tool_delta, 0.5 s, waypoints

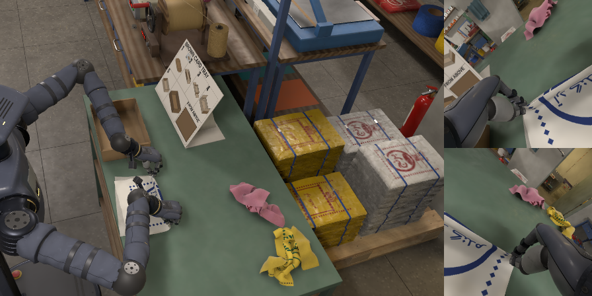R -33 1392 965, 8 100 2, 93 -8 36, 0, tips 16 35 125, 19 47 124, 7 45 125, -10 43 56, -22 42 51. L -122 1391 1188, 6 100 2, -93 7 -35, 0, tips 15 -39 126, 25 -50 125, 9 -53 127, -10 -43 56, -22 -42 50. Base. Camera 2270, 8 72 69, 99 -11 0

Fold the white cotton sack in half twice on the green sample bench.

R499548517484500500500t502527489i500488495m497491494r500500500l501500501 L499452517516500499500t503470488i495512495m496514492r500500500l501501501
